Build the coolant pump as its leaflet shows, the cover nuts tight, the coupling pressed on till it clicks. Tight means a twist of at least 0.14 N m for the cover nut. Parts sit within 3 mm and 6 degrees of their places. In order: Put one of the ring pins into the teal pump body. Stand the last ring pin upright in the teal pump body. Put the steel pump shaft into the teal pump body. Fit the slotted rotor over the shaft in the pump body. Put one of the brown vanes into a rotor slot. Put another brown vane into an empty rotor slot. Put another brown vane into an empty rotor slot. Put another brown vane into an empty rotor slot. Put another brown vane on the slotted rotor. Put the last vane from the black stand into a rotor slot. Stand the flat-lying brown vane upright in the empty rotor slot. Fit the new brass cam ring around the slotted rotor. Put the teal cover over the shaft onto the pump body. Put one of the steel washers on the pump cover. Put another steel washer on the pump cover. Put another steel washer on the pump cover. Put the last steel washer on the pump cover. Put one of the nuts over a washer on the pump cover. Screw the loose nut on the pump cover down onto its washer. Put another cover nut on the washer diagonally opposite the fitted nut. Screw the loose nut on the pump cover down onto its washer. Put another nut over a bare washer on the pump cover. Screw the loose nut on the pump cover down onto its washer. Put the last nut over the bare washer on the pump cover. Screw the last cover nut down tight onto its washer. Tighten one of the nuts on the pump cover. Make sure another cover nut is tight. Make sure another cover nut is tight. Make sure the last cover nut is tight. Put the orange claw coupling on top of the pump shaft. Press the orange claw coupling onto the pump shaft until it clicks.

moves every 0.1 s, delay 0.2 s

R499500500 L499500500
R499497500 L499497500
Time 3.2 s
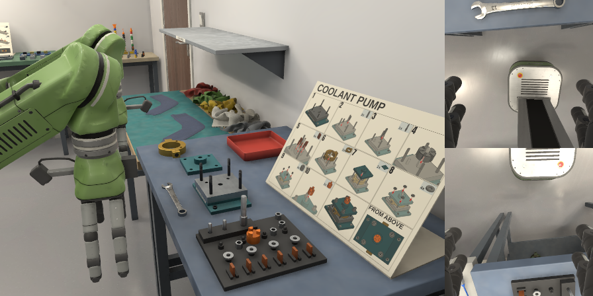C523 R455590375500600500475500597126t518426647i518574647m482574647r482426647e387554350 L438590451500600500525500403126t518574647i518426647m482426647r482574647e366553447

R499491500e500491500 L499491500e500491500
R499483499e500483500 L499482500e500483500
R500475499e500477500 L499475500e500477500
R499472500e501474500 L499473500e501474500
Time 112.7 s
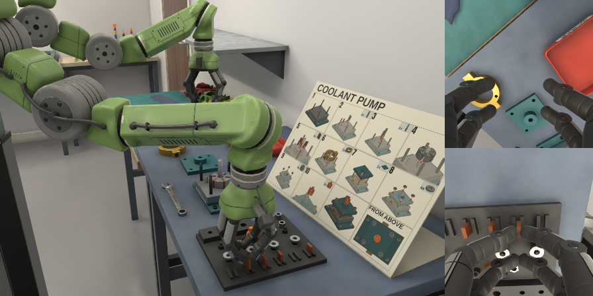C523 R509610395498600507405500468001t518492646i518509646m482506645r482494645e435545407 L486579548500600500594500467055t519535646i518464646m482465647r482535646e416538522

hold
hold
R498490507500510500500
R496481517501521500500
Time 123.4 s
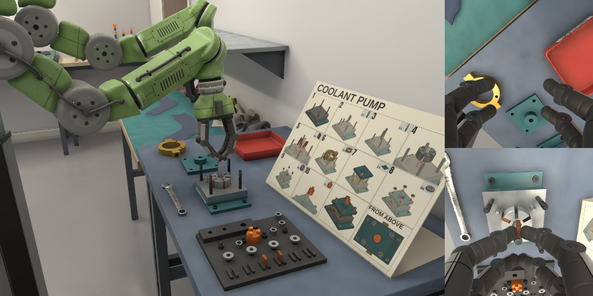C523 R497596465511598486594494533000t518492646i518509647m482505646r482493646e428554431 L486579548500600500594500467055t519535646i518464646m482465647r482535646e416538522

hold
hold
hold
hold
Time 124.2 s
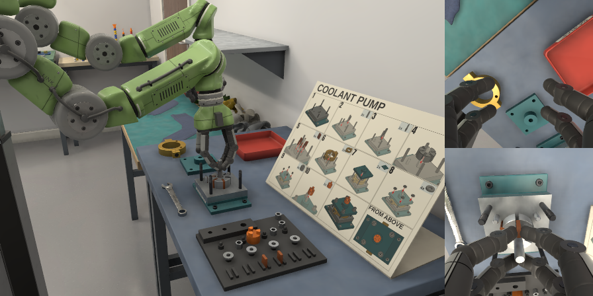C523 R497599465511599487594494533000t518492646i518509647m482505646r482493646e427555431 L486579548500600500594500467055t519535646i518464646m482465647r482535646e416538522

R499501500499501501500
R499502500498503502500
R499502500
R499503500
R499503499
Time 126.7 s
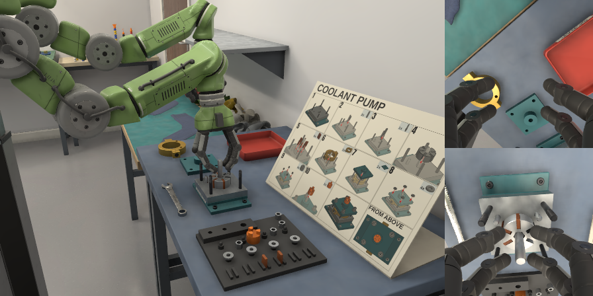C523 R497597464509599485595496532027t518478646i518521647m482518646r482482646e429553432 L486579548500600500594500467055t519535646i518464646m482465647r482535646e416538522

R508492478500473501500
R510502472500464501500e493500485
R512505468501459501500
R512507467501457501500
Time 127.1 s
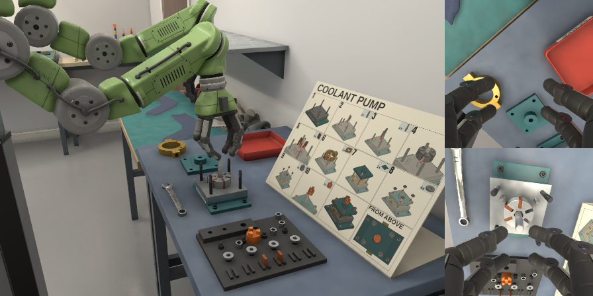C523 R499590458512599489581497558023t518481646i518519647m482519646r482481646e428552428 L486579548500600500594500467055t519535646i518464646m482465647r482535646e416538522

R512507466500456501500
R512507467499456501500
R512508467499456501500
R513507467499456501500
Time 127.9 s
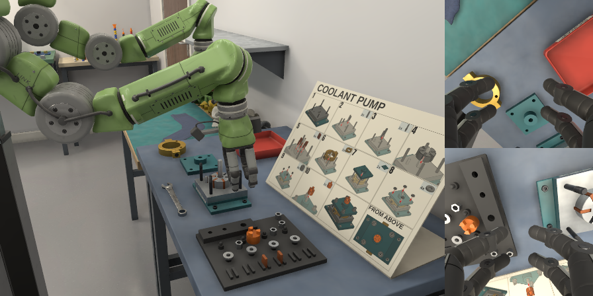C523 R511596431511599505470498595023t518481646i518519647m482519646r482481646e430551418 L486579548500600500594500467055t519535646i518464646m482465647r482535646e416538522

R513506467498456500500
R512507467498456500500
R512507468498456500500
R512507469498456499500
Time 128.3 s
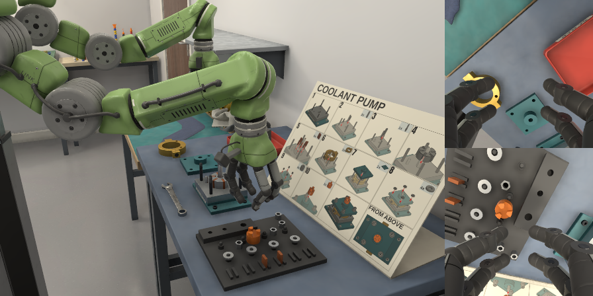C523 R516599418505599509419499559023t518481646i518519647m482519646r482481646e438547413 L486579548500600500594500467055t519535646i518464646m482465647r482535646e416538522

R512508470498457499500
R510510474499461499500
R508512479499466499500
R505514486499474499500
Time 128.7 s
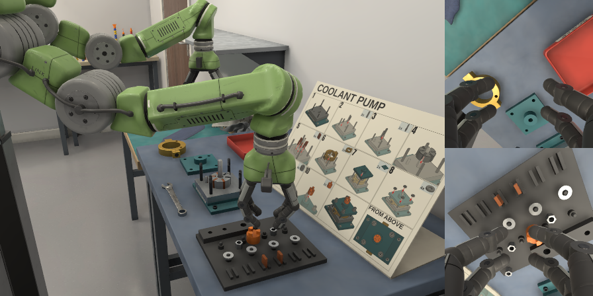C523 R521603405499600509400499501023t518481646i518519647m482519646r482481646e446542409 L486579548500600500594500467055t519535646i518464646m482465647r482535646e416538522

R502514493499481499500
R500508498499490499500
hold
hold
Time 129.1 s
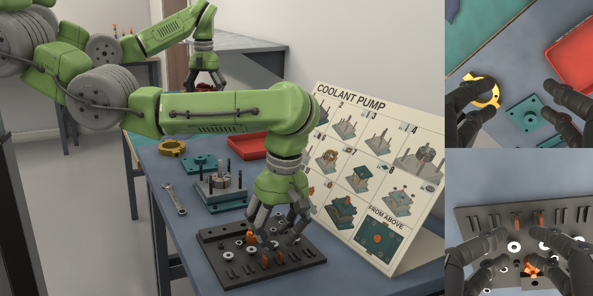C523 R524609400496600508406499466023t518481646i518519647m482519646r482481646e449541407 L486579548500600500594500467055t519535646i518464646m482465647r482535646e416538522

R498499500500500499500
hold
hold
hold
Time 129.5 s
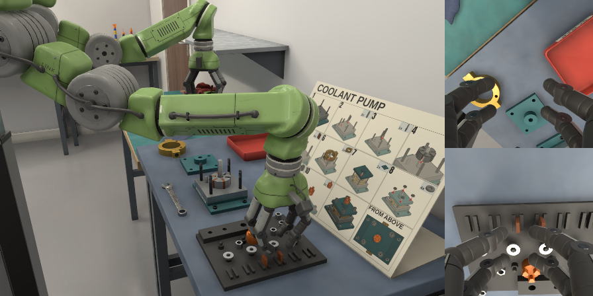C523 R523609400497600507406500465023t518481646i518519647m482519646r482481646e449542407 L486579548500600500594500467055t519535646i518464646m482465647r482535646e416538522

hold
hold
R499499501
hold
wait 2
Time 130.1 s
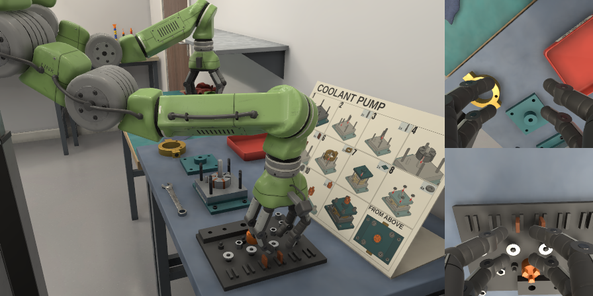C523 R524609400498600507406500465023t518481646i518519647m482519646r482481646e449541408 L486579548500600500594500467055t519535646i518464646m482465647r482535646e416538522

R499505500500501500500t500504500i500495500m500496500r500505500e502508500
R499510500500502500500e502509500
R499509500t500504500i500495500m500496500e502505500
R500503500t500504500i500495500m500496500r500505500
Rt500504500i500495500m500496500r500505500
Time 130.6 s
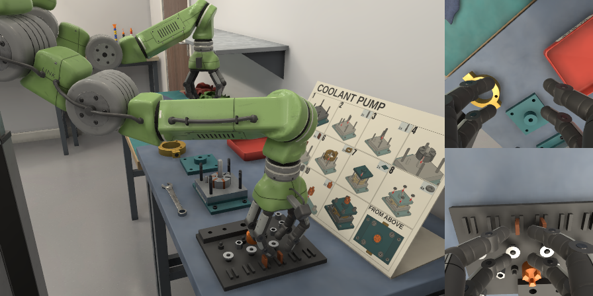C523 R524612400497600507406500467016t518484646i518515647m482516646r482485646e449544407 L486579548500600500594500467055t519535646i518464646m482465647r482535646e416539522

Rt500504500i500495500m500496500r500505500
Rt500504500i500494500m500495500r500505500
Rt500504500i500495500m500495500r500500499
Rt500504500i500494499m500495500r500500499
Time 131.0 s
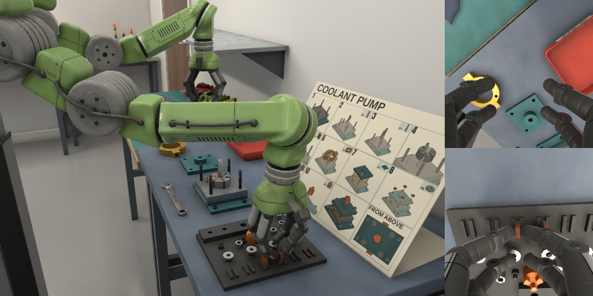C523 R524612400498600507406500467006t518489646i518510647m482512646r482489647e449544407 L486579548500600500594500467055t519535646i518464646m482465647r482535646e416539522

Rt500499500i500499499m500495500
Rt500502499i500496498m500499499r500502499
Rt500505497i500491496m500495497r500507497
R499497500t500509496i500488495m500492495r500510496
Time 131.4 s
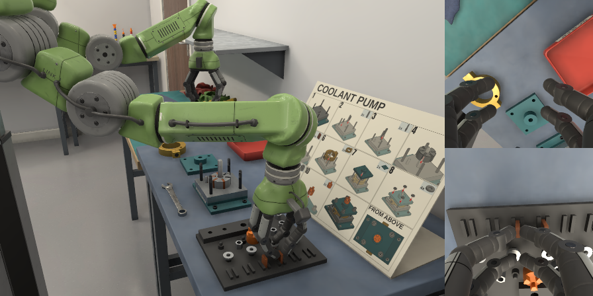C523 R524612400498600507406500467003t518489647i518508647m482506647r482489646e449544408 L486579548500600500594500467055t519535646i518464646m482465647r482535646e416539522

R499494500t500508497m500493497
R499490500
R499489500
R499492500
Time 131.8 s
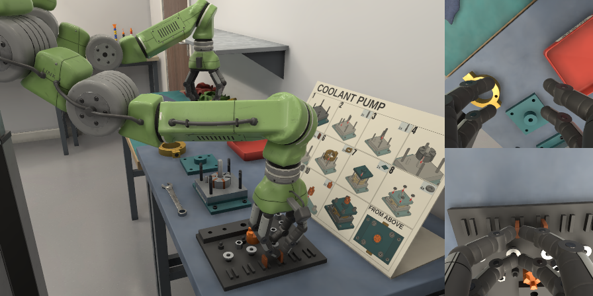C523 R524611400498600507406500467000t518491646i518507647m482505645r482493645e449544408 L486579548500600500594500467055t519535646i518464646m482465647r482535646e416539522

hold
hold
hold
R496487507500494500500
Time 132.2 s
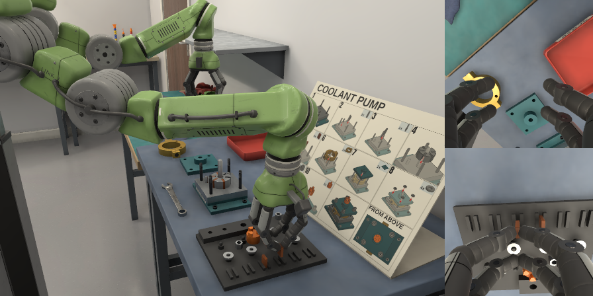C523 R524609400498600507406500467000t518491646i518507647m482505645r482493645e449543408 L486579548500600500594500467055t519535646i518464646m482465647r482535646e416539522

R492476516501487501500
R486473532502481501500
R480478546502477501500
R476483557502473502500
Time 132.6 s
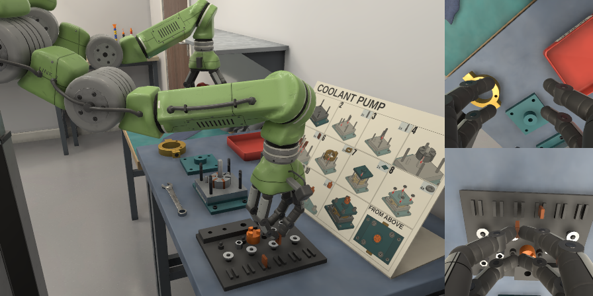C523 R521601407496600508412500453000t518491646i518507647m482505645r482493645e446542410 L486579548500600500594500467055t519535646i518464646m482465647r482535646e416539522

R475487562502472503500
R475489563502471503500
R474490563502471503500
R474490563502471503500
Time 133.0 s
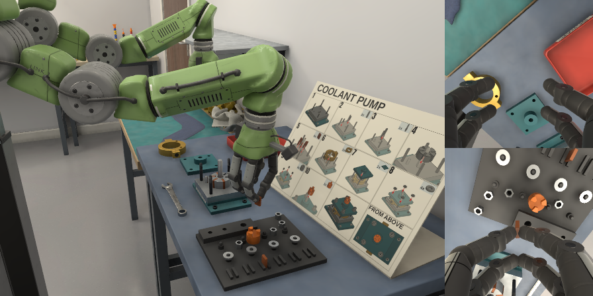C523 R511596431491599507437499423000t518491646i518507647m482505645r482493645e441541419 L486579548500600500594500467055t519535646i518464646m482465647r482535646e416539522

R474490562501472503500
R476495556501475503500
R480502547501479502500
R488514528501486502500
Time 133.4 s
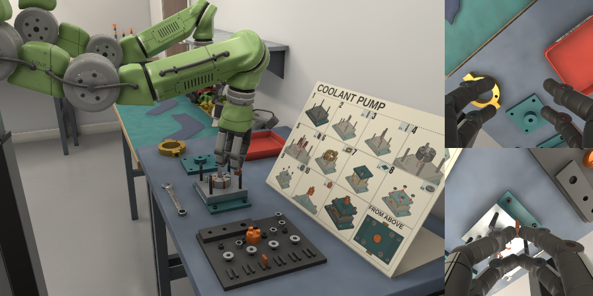C523 R501592456485599503471498404000t518491646i518507647m482505645r482493645e438538428 L486579548500600500594500467055t519535646i518464646m482465647r482535646e416539522

R495522510
R499518500
hold
hold
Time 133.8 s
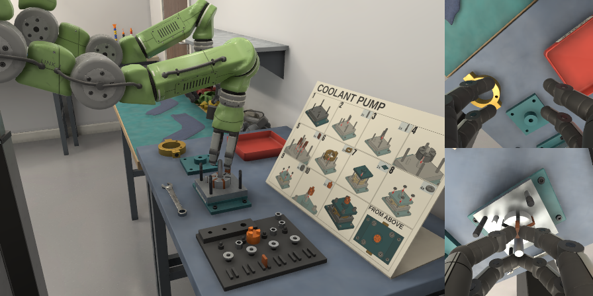C523 R498599464482598501483498401000t518491646i518507647m482505645r482493645e439540431 L486579548500600500594500467055t519535646i518464646m482465647r482535646e416539522

R498499499501500499500
hold
hold
R500501500
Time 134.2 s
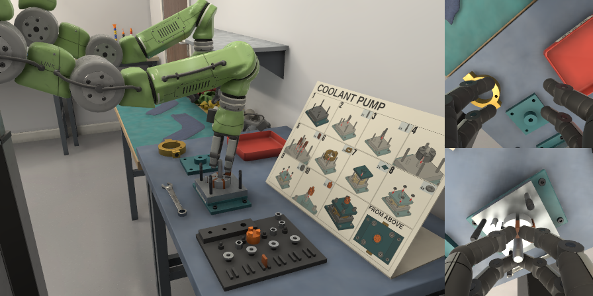C523 R498599463483599502483499401000t518491646i518507647m482505645r482493645e438541430 L486579548500600500594500467055t519535646i518464646m482465647r482535646e416539522

R500502500500499499500
R499503500i500490496
R499503499
R499503499
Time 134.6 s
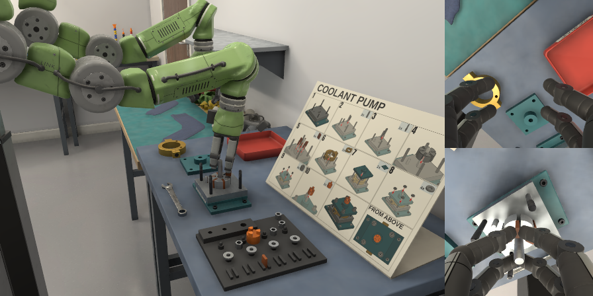C523 R499600464484599502484499401000t518491646i518507647m482505645r482493645e438541430 L486579548500600500594500467055t519535646i518464646m482465647r482535646e416539522

R499504499
R498506499
R499507499
R499505499
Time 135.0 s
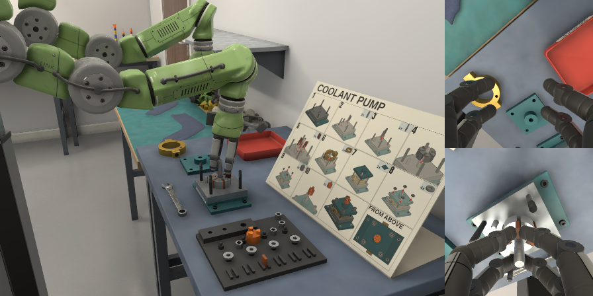C523 R498602464485599502484499401000t518491646i518507647m482505645r482493645e438542430 L486579548500600500594500467055t519535646i518464646m482465647r482535646e416539522

hold
hold
R499499500
hold
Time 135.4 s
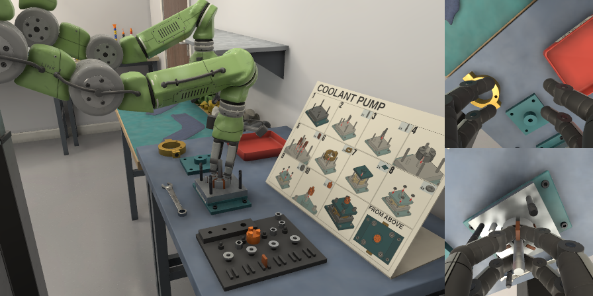C523 R498603463484599502484499401000t518491646i518507647m482505645r482493645e438542430 L486579548500600500594500467055t519535646i518464646m482465647r482535646e416539522

Rt500505498i500492497m500495498r500505498
R499500499t500502499i500497499m500498499r500502499
Rt500499500i500501500m500501500r500499500
Rt500499500i500501500r500499500
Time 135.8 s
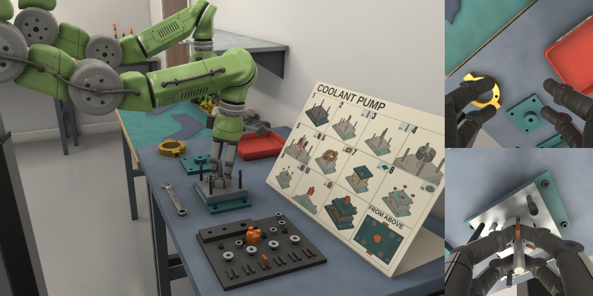C523 R498603464484599502484499401001t518491646i518508647m482505645r482492645e438542430 L486579548500600500594500467055t519535646i518464646m482465647r482535646e416539522

Rt500498500i500502500m500502500r500498500
R499500499t500498500i500503500m500503500r500498500
Rt500494499i500508499m500507500r500494500
Rt500492500i500513500m500511501r500491501
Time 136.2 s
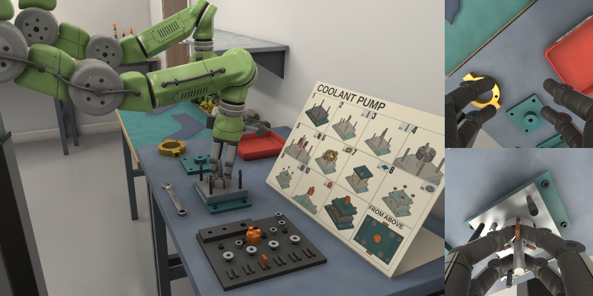C523 R498603464484599502484499401005t518488647i518509647m482507645r482490645e438542430 L486579548500600500594500467055t519535646i518464646m482465647r482535646e416539522

R499498499t500494500i500512500m500510501
R499488500i500506500r500495501
R499477498i500501500
R501469491500505499500i500498500
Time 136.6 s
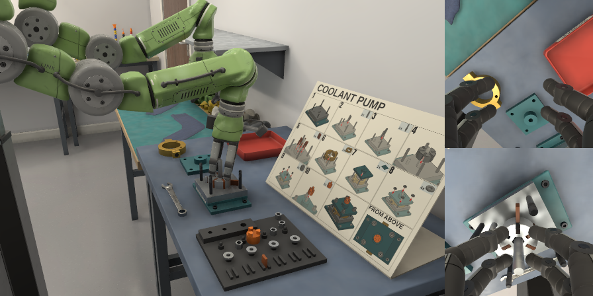C523 R498602463484599502484499401024t518481646i518521647m482517646r482482646e438542430 L486579548500600500594500467055t519535646i518464646m482465647r482535646e416539522

R504469480499511499500m500501500
R509480463499518499500
R513496448500523499500
R514506440500525499500
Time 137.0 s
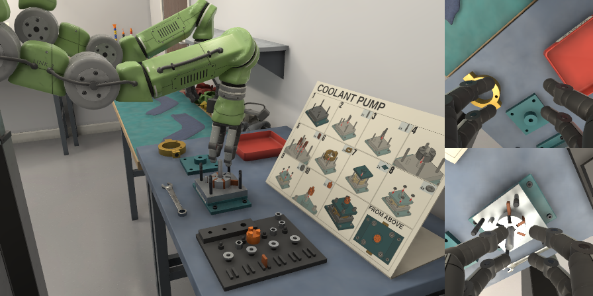C523 R501590456487599504470499405022t518481646i518519647m482519646r482482646e437538427 L486579548500600500594500467055t519535646i518464646m482465647r482535646e416539522

R515509439499525499500
R515510440498525499500
R515511440498525498500
R515511441498524498500
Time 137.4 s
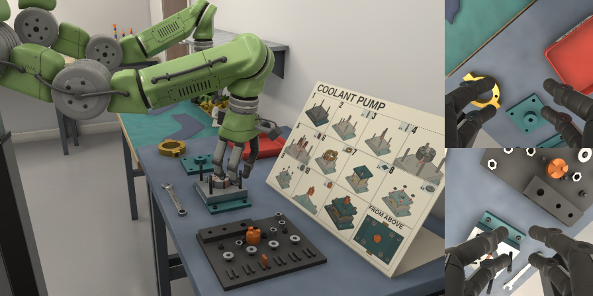C523 R507594431490599508438500422022t518481646i518519647m482519646r482482646e437541418 L486579548500600500594500467055t519535646i518464646m482465647r482535646e416539522

R514512442498524498500
R513515446497524498500
R511520452497522498500
R508524467498518499500
